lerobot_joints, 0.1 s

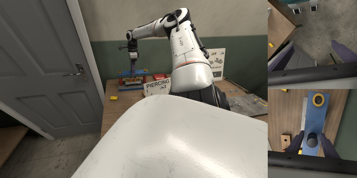R joints -35 119 4 62 129 -74 121, 418 -639 147, 0 0 -100, 59 -81 0, 56. L joints 144 15 -96 68 138 -115 62, 367 70 490, 0 0 -100, 0 100 0, 128. Torso joints 387. Base. Head -62 40. Camera 111 -77 515, 35 -67 -65, -88 -47 0
{"right_j1.pos": -34.8, "right_j2.pos": 119.5, "right_j3.pos": 4.1, "right_j4.pos": 62.2, "right_j5.pos": 128.5, "right_j6.pos": -74.4, "right_j7.pos": 121.0, "right_grip.pos": 44, "left_j1.pos": 144.3, "left_j2.pos": 14.6, "left_j3.pos": -95.8, "left_j4.pos": 68.0, "left_j5.pos": 138.3, "left_j6.pos": -115.3, "left_j7.pos": 62.1, "left_grip.pos": 100, "t1.pos": 386.7, "forward.pos": 0.0, "left.pos": 0.0, "turn_left.pos": 0.0, "pan.pos": -62.2, "tilt.pos": 40.5}

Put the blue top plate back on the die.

{"right_j1.pos": -34.6, "right_j2.pos": 119.1, "right_j3.pos": 3.9, "right_j4.pos": 63.2, "right_j5.pos": 127.9, "right_j6.pos": -73.4, "right_j7.pos": 121.6, "right_grip.pos": 36, "left_j1.pos": 144.4, "left_j2.pos": 15.1, "left_j3.pos": -95.8, "left_j4.pos": 68.7, "left_j5.pos": 138.4, "left_j6.pos": -115.1, "left_j7.pos": 62.3, "left_grip.pos": 100, "t1.pos": 387.3, "forward.pos": 0.1, "left.pos": -0.1, "turn_left.pos": 0.0, "pan.pos": -62.1, "tilt.pos": 40.4}
